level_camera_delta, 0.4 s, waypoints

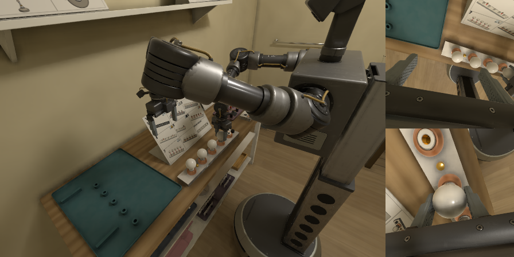R 120 644 792, 0 100 0, 63 0 -77, 51. L -143 400 586, 0 100 0, 58 0 82, 110. Base. Camera 722, -4 59 81, 100 7 0

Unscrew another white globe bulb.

R499499500500400501497 L500499500500500500500 B500500500
